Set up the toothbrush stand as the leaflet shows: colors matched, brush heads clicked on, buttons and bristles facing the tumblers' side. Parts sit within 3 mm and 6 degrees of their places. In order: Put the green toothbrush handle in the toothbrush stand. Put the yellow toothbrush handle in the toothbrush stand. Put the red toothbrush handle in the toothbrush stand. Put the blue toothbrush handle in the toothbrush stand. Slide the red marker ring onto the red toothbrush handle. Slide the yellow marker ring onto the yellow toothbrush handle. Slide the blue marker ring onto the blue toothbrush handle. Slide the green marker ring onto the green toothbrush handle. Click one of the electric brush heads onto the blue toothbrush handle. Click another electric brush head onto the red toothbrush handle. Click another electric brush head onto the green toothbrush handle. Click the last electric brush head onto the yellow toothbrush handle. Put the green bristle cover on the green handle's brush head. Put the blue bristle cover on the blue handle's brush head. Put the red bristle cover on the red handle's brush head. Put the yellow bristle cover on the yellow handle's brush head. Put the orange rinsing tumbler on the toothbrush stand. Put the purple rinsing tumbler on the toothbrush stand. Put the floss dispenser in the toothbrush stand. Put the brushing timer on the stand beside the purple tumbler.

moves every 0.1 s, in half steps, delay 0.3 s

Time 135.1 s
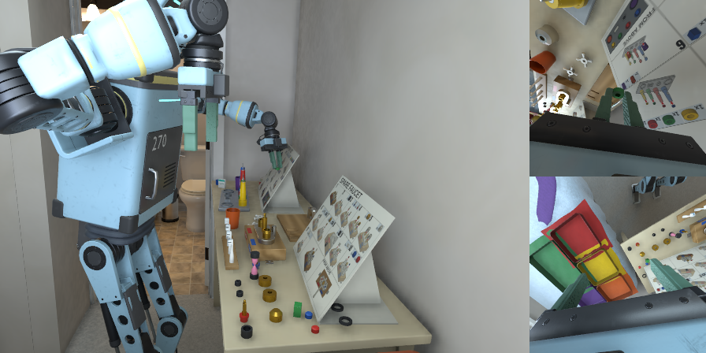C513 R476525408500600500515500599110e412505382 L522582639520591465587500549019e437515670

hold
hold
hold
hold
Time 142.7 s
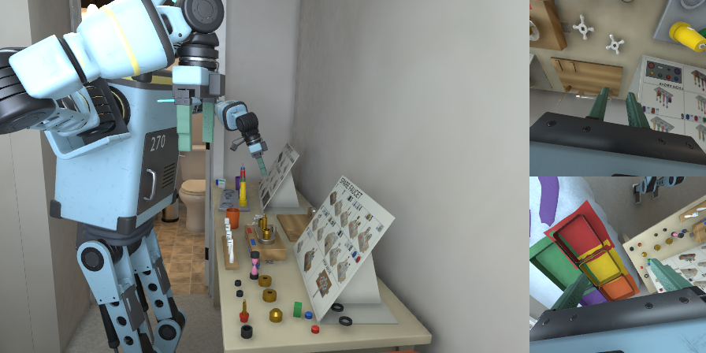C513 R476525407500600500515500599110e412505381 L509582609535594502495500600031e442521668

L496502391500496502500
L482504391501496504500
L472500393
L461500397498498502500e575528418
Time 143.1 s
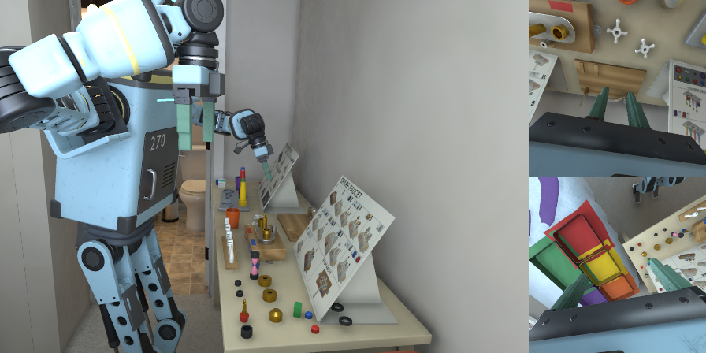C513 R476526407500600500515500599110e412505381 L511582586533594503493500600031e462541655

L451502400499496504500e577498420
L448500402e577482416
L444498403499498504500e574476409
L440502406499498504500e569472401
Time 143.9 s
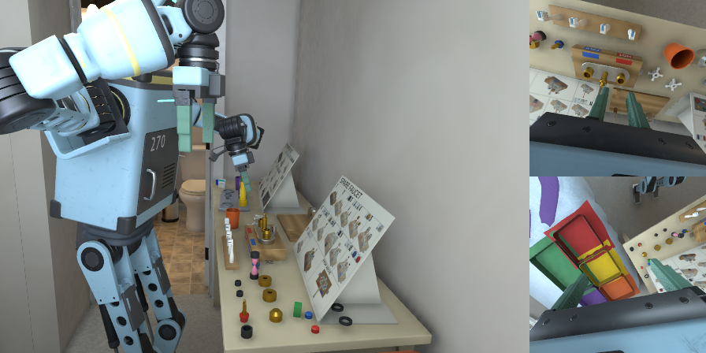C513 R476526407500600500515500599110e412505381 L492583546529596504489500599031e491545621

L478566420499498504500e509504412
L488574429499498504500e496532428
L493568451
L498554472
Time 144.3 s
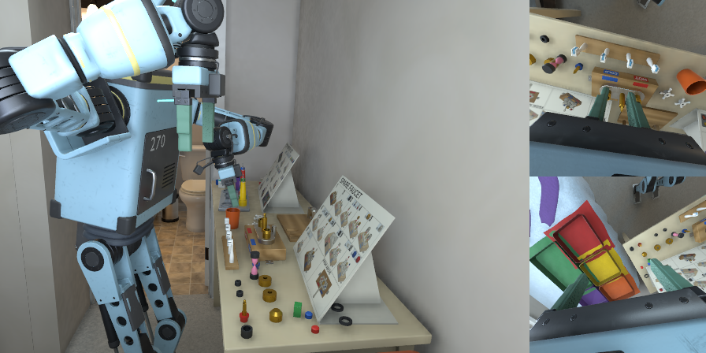C513 R476526407500600500515500599110e412505381 L484592527527596504486499599031e500538598

L500528488498500500500
L499510496
hold
hold
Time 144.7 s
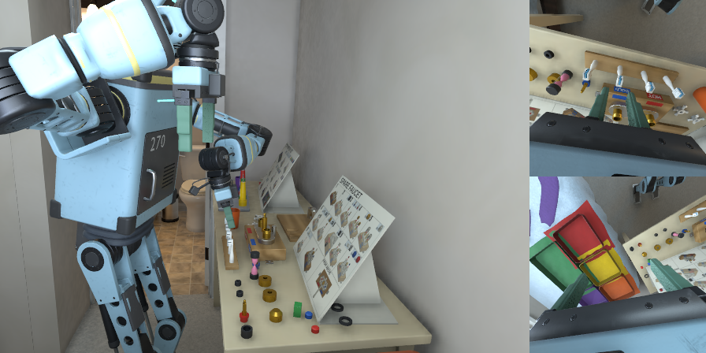C513 R476525407500600500515500599110e412505381 L482605518526597505485499599031e498545586

hold
L503516504
L505532507
L503538506500498500500
L502536502
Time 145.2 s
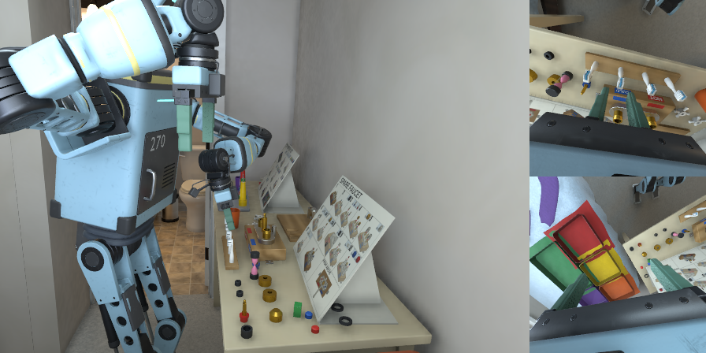C513 R476525407500600500515500599110e412505381 L482605518526597504485500599031e498545586

L500530500500500500500
L500524500
L500514500
hold
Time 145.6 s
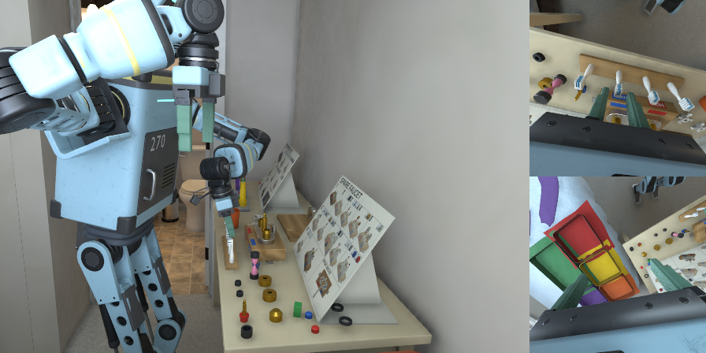C513 R476525407500600500515500599110e412505381 L483612519526597504484500599031e496549588

hold
L500500500500500500469
hold
hold
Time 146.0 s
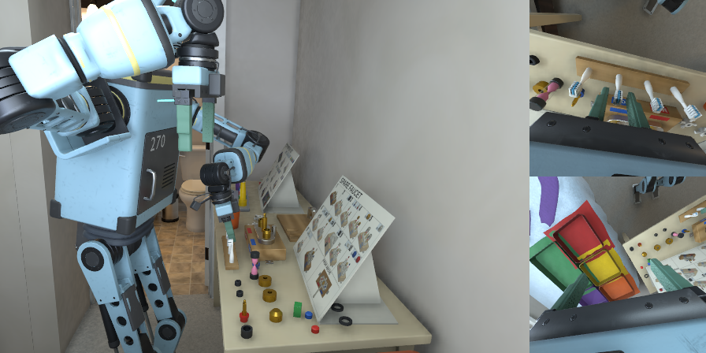C513 R476525407500600500515500599110e412505381 L483616519525597504484500599031e496551588

hold
hold
hold
L500474500e508480499
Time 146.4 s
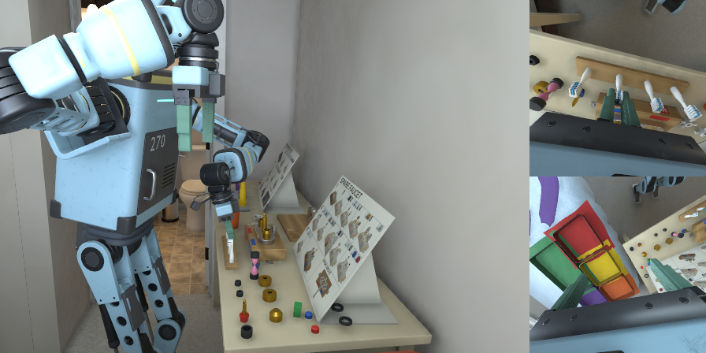C513 R476525407500600500515500599110e412505381 L483616519525597504484500599011e496551588

L503446504
L511424521
L518416542
L522410555e515442559
L523410559e509438563
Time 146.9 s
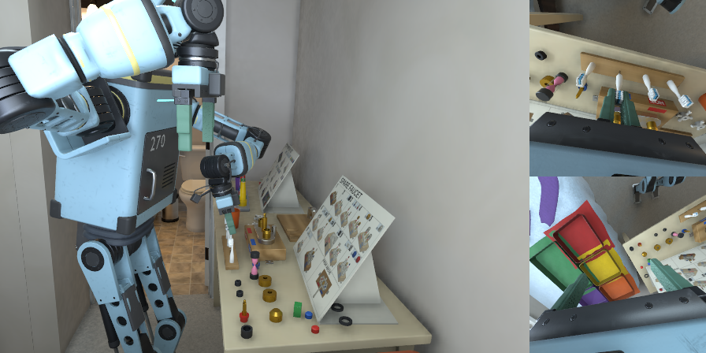C513 R476526407500600500515500599110e412505381 L484606520526597504484500599011e498545590

L525410563e502440568
L528412567e495442576
L529426575e486448585
L534438582
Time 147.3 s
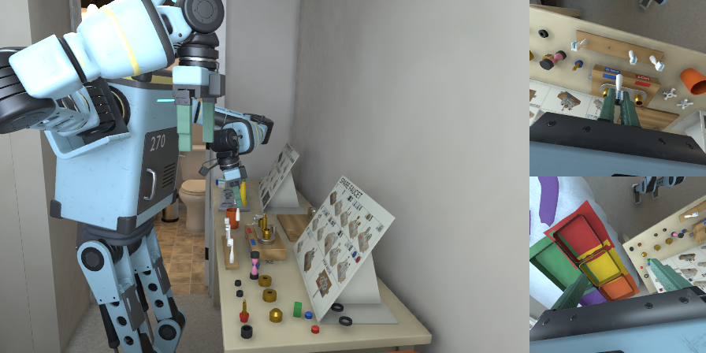C513 R476525407500600500515500599110e412505381 L488589531526597504484500599011e500536600

L537456592
L540474597500502500500
L541490601
L541496603
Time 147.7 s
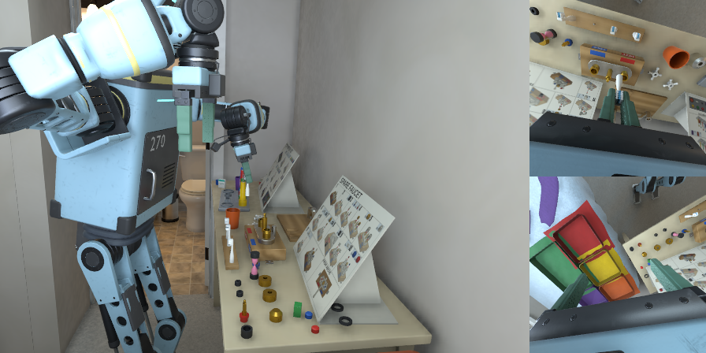C513 R476526407500600500515500599110e412505381 L495573547526597504485500599011e497524618

L536500606502500500500
L532502607502502500500e415486585
L526500607
L518500609
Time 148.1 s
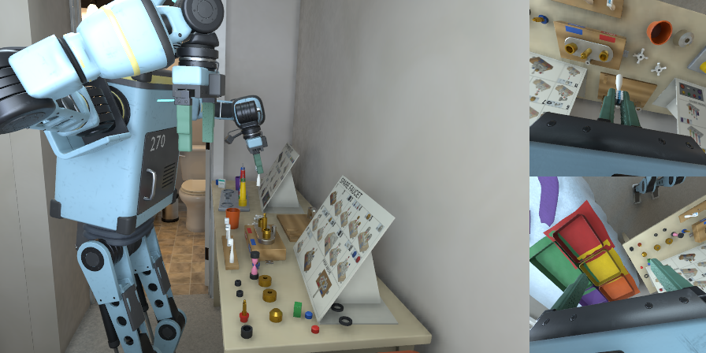C513 R476525407500600500515500599110e412505381 L505571572525597504486500599011e479521646

L510498610500502500500
L504500611
L498498611
L494498610
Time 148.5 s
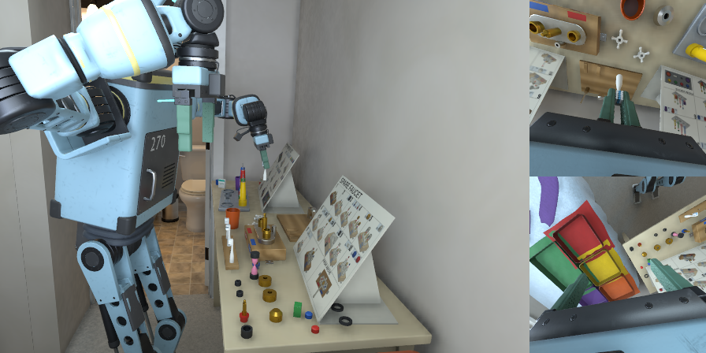C513 R476525407500600500515500599110e412505381 L509571596525597503487500599011e458519662

L485500609502502500500
L479500608
L475500609500502500500
L471500607e406492507
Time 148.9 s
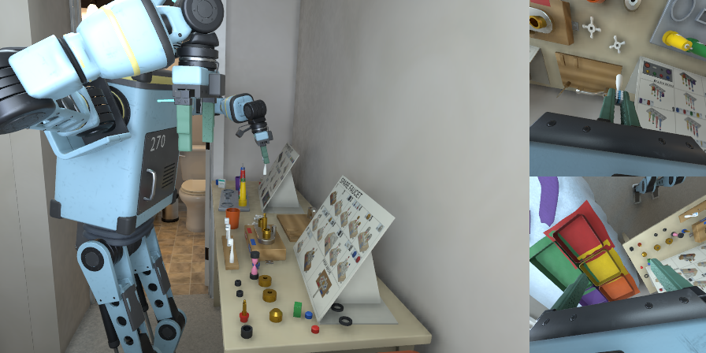C513 R476525407500600500515500599110e412505381 L508571619525597503488500599011e437516669

L467500606500502500500e413496500
L463500604e419496496
L461502605e426494492
L461496605500502500500e434494491
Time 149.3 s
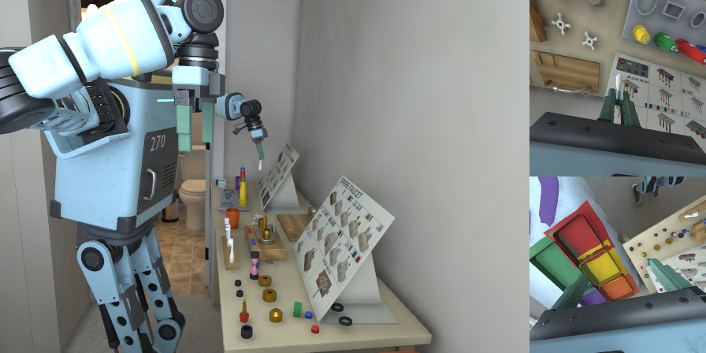C513 R476525407500600500515500599110e412505381 L502571643526597503490500599011e417514671

L461500605e444496492
L461502605502502500500e454498490
L461502605e462500491
L458502603e473502492
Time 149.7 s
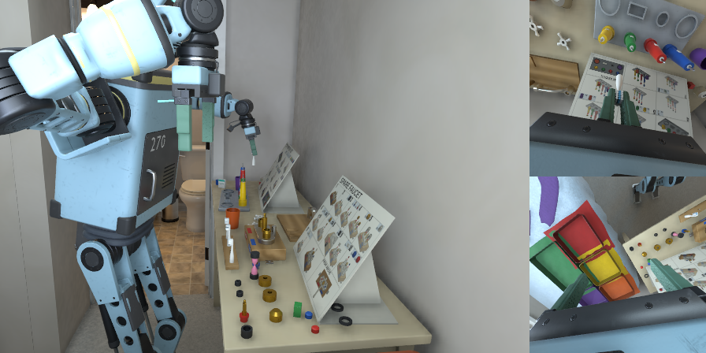C513 R476525407500600500515500599110e412506381 L495571663526597502491500600011e405513670

L460500601500502500500e479502495
L463504592e490504497
L475510566
L487520534
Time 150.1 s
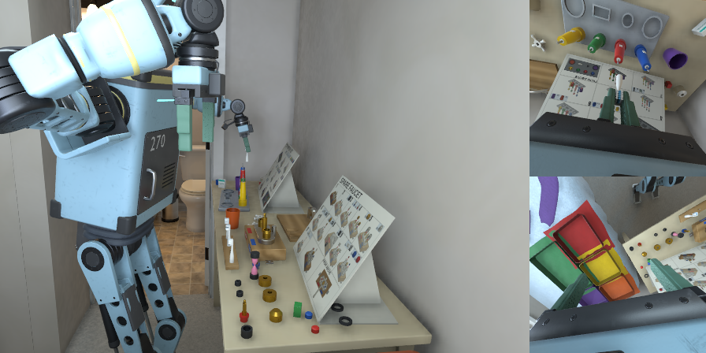C513 R476526407500600500515500599110e412505381 L486571685526597502492500600011e397513668

L496516513
hold
hold
hold
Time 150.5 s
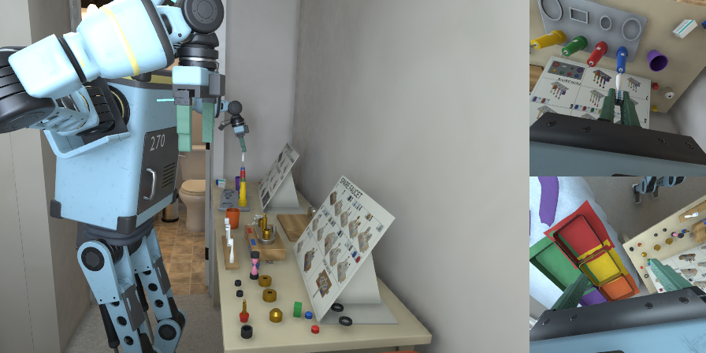C513 R476526407500600500515500599110e412505381 L481574697526597502493500600011e396514668

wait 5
L500502500
L502506498
L502510498
L502512498
L502512500
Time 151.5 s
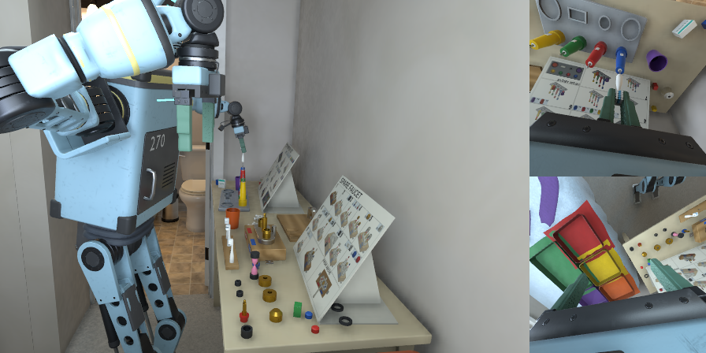C513 R476525407500600500515500599110e412505381 L481574697526597502493500600011e396514668

L500510500
L500514500
L500518500
L498524500
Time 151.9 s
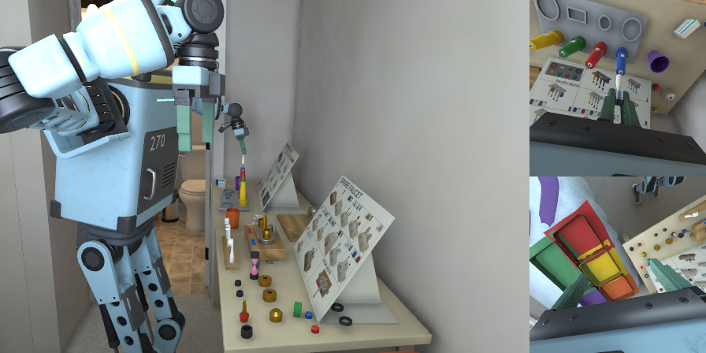C513 R476525407500600500515500599110e412505381 L482576697526597502493500600011e396514668

L500502502
hold
hold
hold
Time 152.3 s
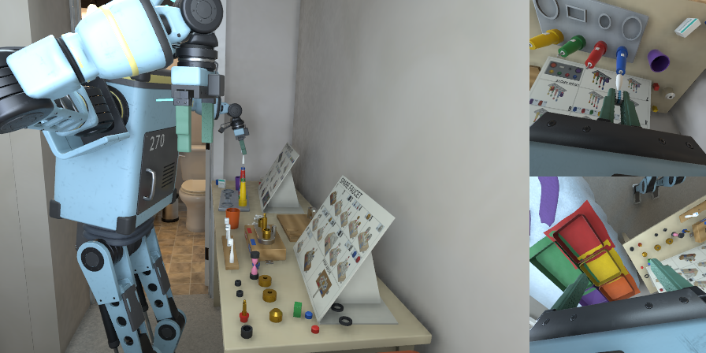C513 R475526407500600500515500599110e412505381 L482576697527596503492499600011e396514668

hold
hold
hold
L498494500
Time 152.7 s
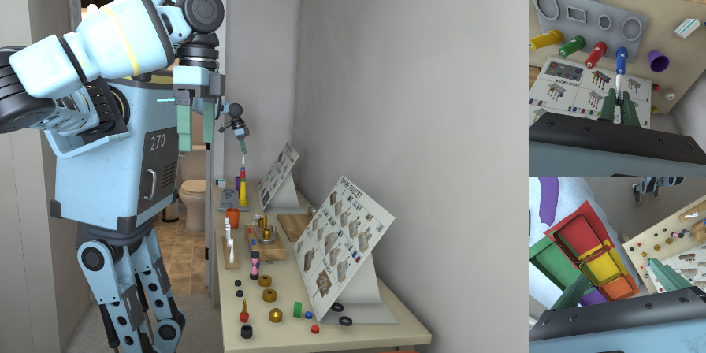C513 R476525407500600500515500599110e412505381 L482576697526597502493500600011e396514668

L498488500
hold
L500496500
hold
hold
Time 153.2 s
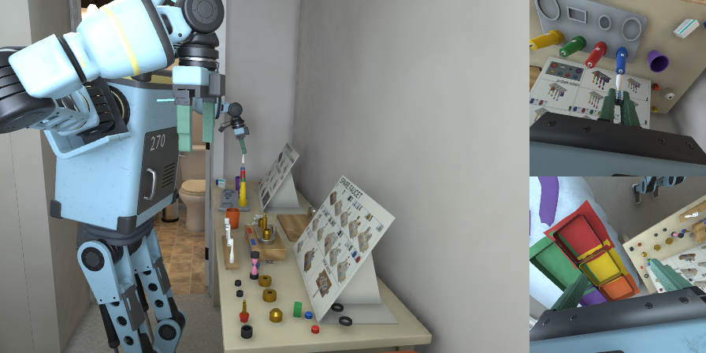C513 R476525407500600500515500599110e412505381 L482575697526597502493500600011e396514668

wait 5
L498502500
L498508500
L498512500
L498512500500498500500
L500510500
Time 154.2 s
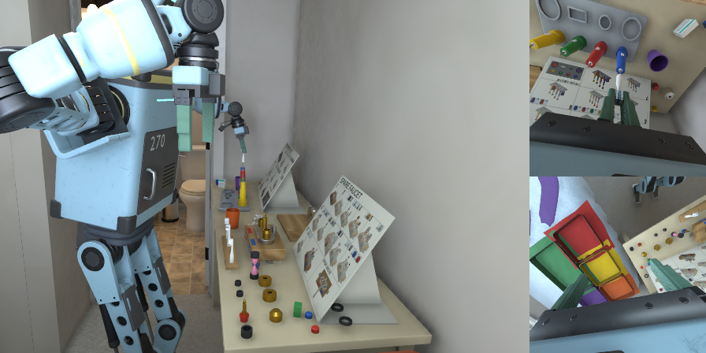C513 R476525407500600500515500599110e412505381 L482575697526597502493500600011e396514668

L500510500
L500512500
L500512500
L500514500
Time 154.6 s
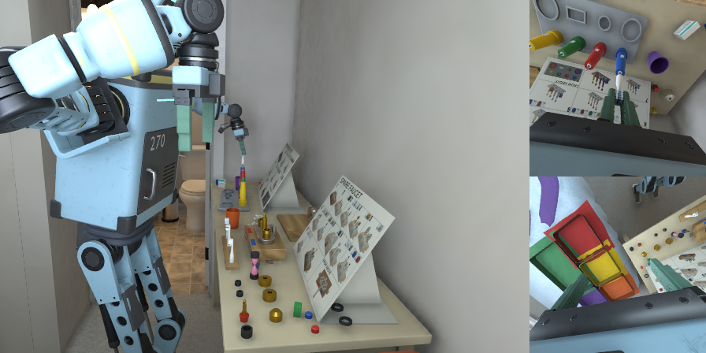C513 R476525407500600500515500599110e412505381 L481577697526597502492500600011e396514668

L500514500
L500514500
L500516500
L500518500
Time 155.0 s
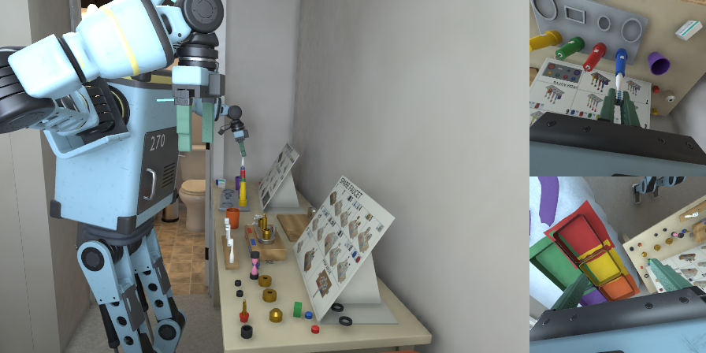C513 R476525407500600500515500599110e412505381 L481580697526597503492500600011e396514668

L500520500
L500518500
L500502502500500500500
L500502502
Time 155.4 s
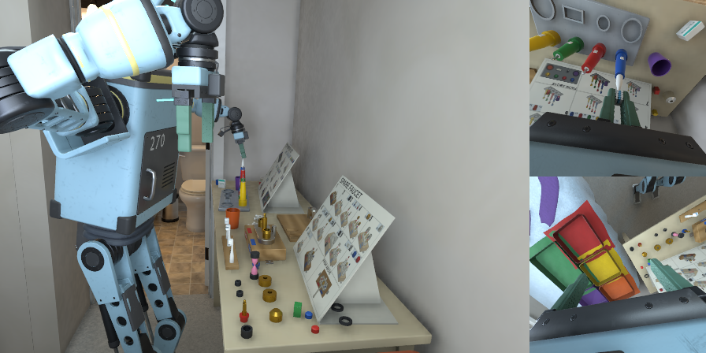C513 R476526407500600500515500599110e412505381 L481581697526597503492499600011e397514668

hold
hold
hold
hold
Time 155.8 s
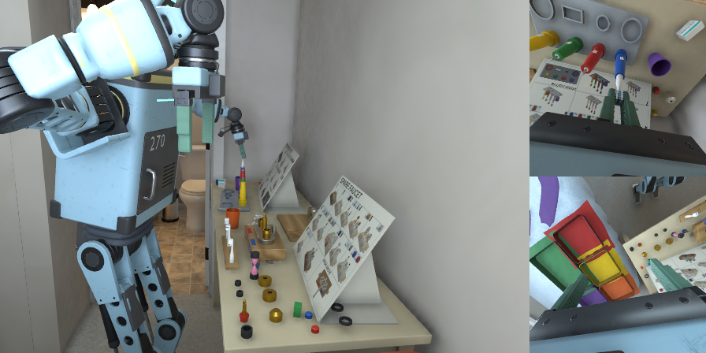C513 R476525407500600500515500599110e412505381 L481581697526597503492499600011e396514668

L500500500
L500498500
L500494500
L500492498
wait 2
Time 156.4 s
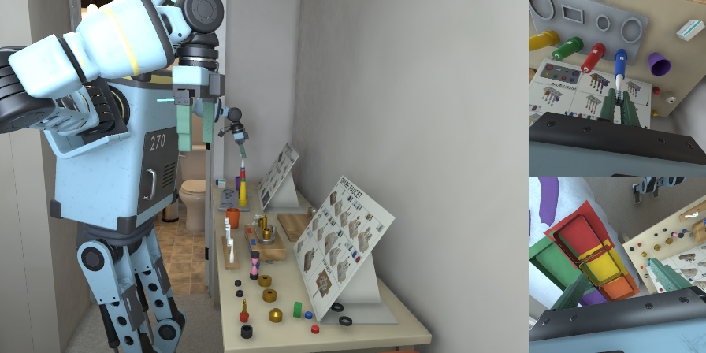C513 R476525407500600500515500599110e412505381 L481581697526597503492499600011e396514668

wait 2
L500504500
L500508500500500500515
L500506500500500500513
hold
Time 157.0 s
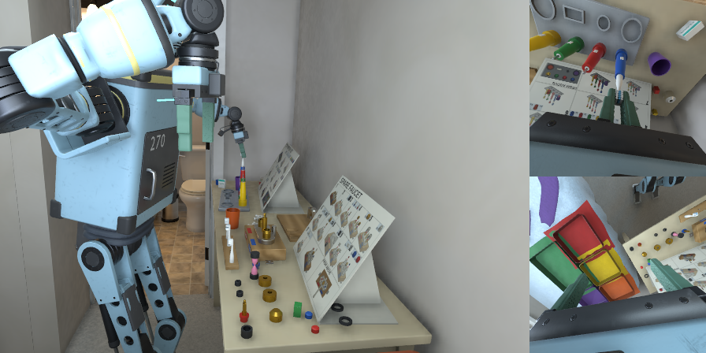C513 R476525407500600500515500599110e412505381 L481580697526597503492499600011e396514668

hold
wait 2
L500476500
L500450498500500500507
L500440486
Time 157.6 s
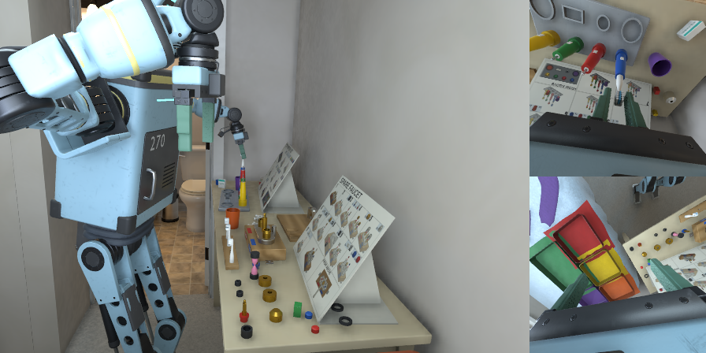C513 R476525407500600500515500599110e412505381 L481582697526596503492499600024e396514668

L504444471
L514460441e496496499
L524478416e500500500
L534492400498498500500e513498504
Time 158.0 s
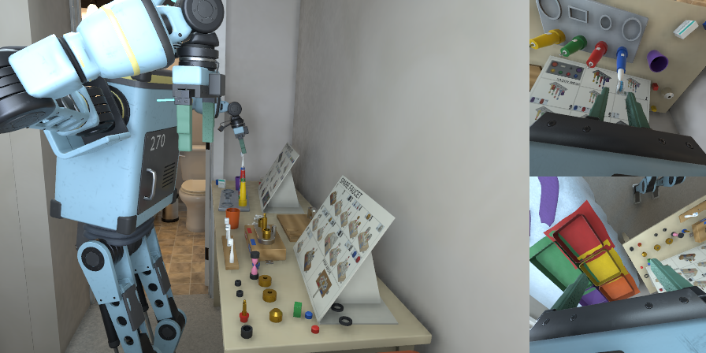C513 R476525407500600500515500599110e412505381 L481573696526596503491499600031e395512668

L538498398e523496507
L540498397e536498509
L540500397500498502500e546502512
L540500397e554504512
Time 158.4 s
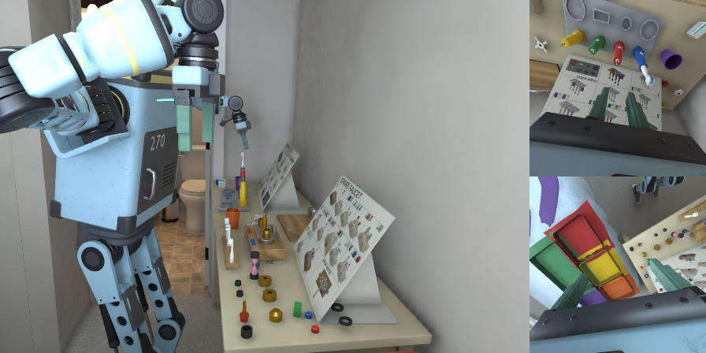C513 R476525407500600500515500599110e412505381 L487567677526597503491500600031e396511668

L540502399500498500500e560506512
L540502397
L540500397498498500500
L540500397
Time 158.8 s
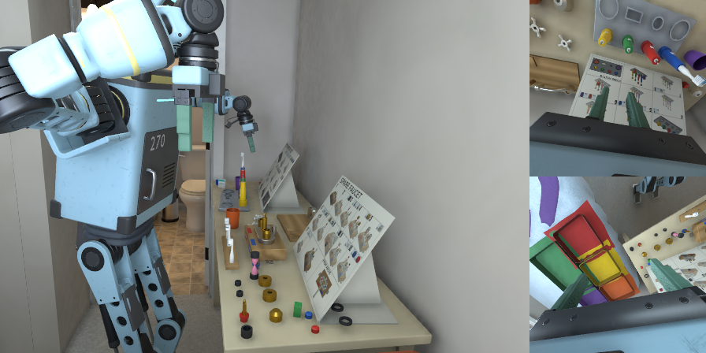C513 R476525407500600500515500599110e412505381 L494567657525597503489499599031e404511670

L540502397500498500500
L537502396500498500500
L533500394
L525500393498498500500
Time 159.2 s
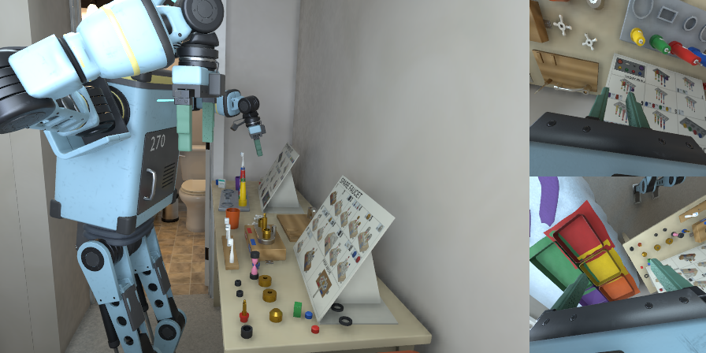C513 R476525407500600500515500599110e412505381 L502567635525597503488500599031e421513671

L519498392
L513500391500498498500e601512459
L504500390500496500500e600508453
L496498391e597508444
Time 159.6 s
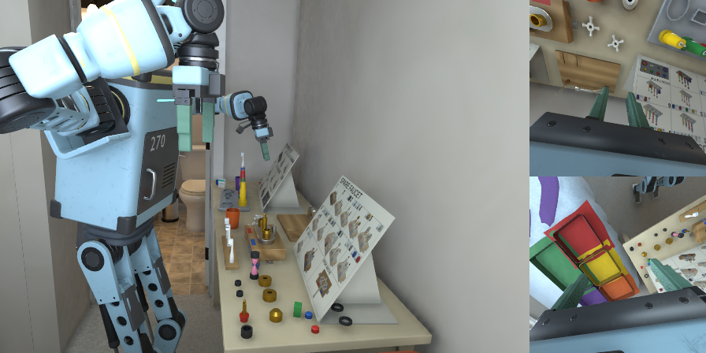C513 R476525407500600500515500599110e412505381 L509567612525597504486500599031e444517668

L486502391e594512436
L481498394e589508431
L473500395500498500500e586508423
L465500398e579508416
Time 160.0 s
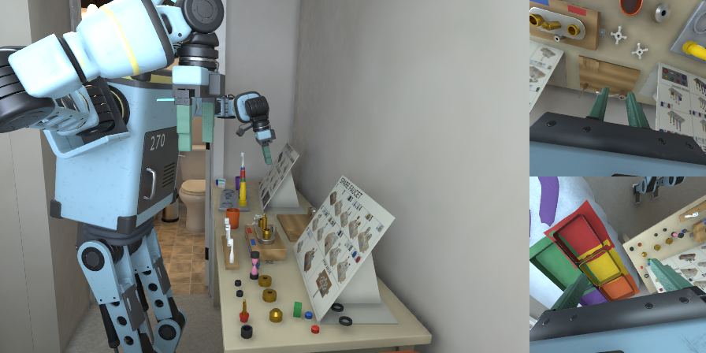C513 R476526407500600500515500599110e411505381 L510567586525597504484500599031e470520653

L459496399e572504409
L451500400498498500500e567502401
L448502402e562484396
L446504405500498500500e553476389
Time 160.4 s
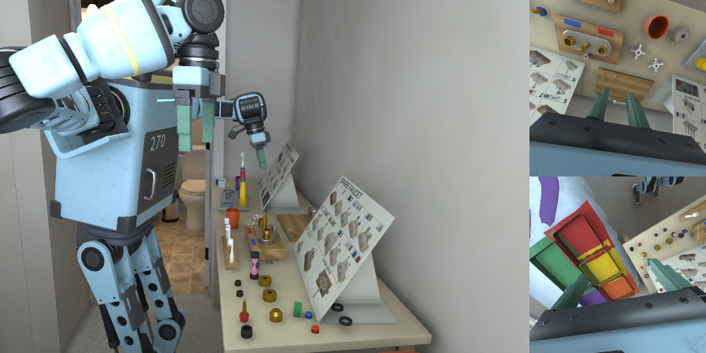C513 R476525407500600500515500599110e412505381 L503567564525597505483500599031e488522635

L448510404500498500500e544470385
L454524406e532486384
L463544410e522514390
L476560415
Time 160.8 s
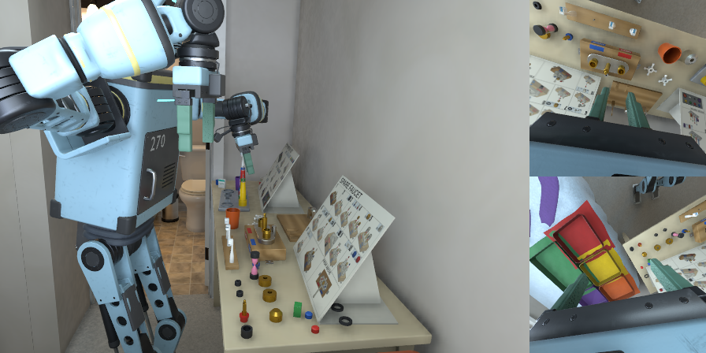C513 R476526407500600500515500599110e412505381 L494567545525597505482500598031e497519618

L488570419
L495576424
L502580427
L504582429
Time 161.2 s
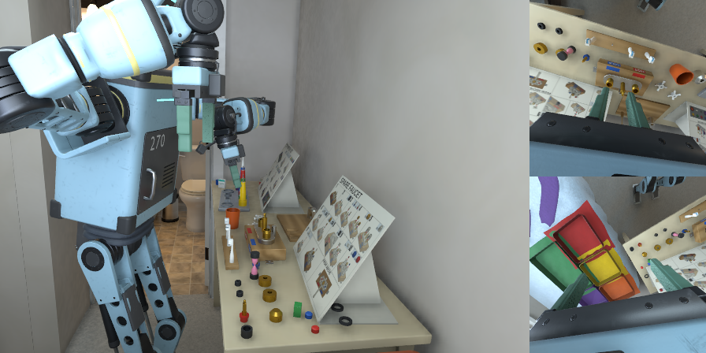C513 R476526407500600500515500599110e412505381 L485576526525597505481499598031e502520594

L504580433e485542438
L503568451e485532454
L502552471
L503528490
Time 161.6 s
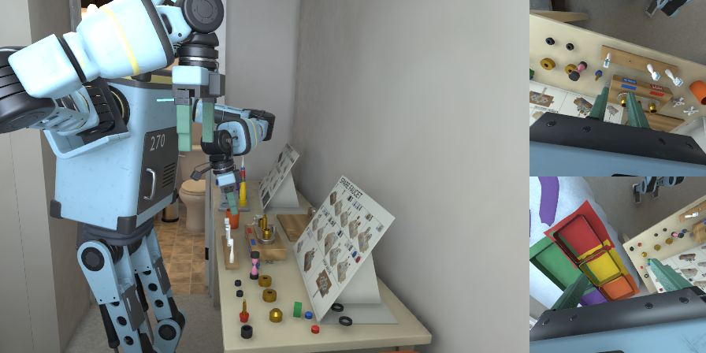C513 R476525407500600500515500599110e412505381 L485595508525597505481499598031e500533574

L502510498
hold
hold
hold
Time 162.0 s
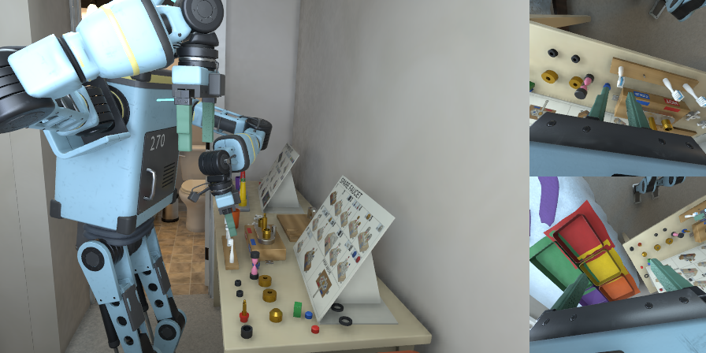C513 R476525407500600500515500599110e412505381 L485604502525597505481500598031e498537570

L503514504500498500500
L503528508500496500500
L503538506
L502536502
L500532500
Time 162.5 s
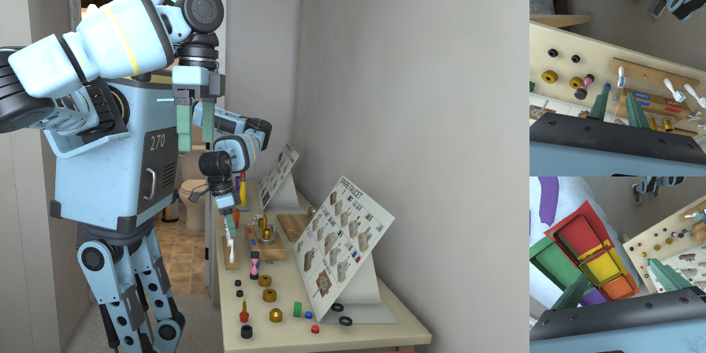C513 R476525407500600500515500599110e412505381 L485605502525597505481500598031e498538571

L500524500
L500514500
L500506500
hold
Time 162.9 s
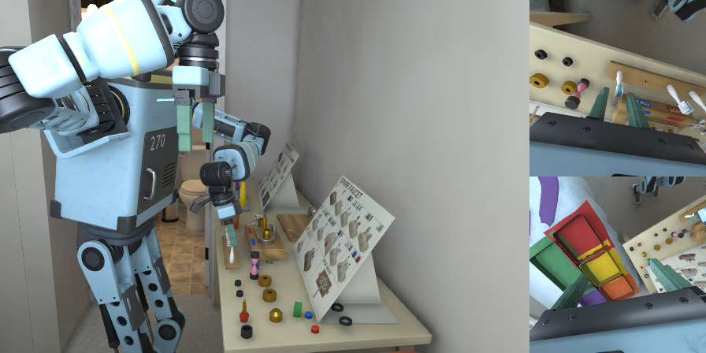C513 R476525407500600500515500599110e412505381 L486613503525597505479500598031e497542571

hold
L500498500500500500469
hold
hold
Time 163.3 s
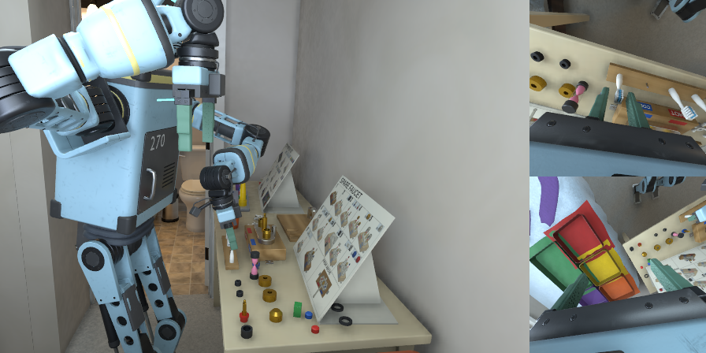C513 R476525407500600500515500599110e412505381 L486615503525597505480500598031e496543571

hold
hold
hold
L500476502
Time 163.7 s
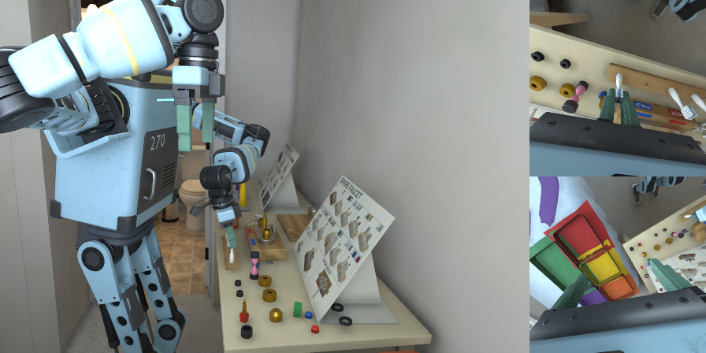C513 R476525407500600500515500599110e412505381 L486615503525597505480500598011e496543571

L501450506e511468506
L502434528e518456528
L502430554e520456554
L507434578e519458578
L515440591e513458591
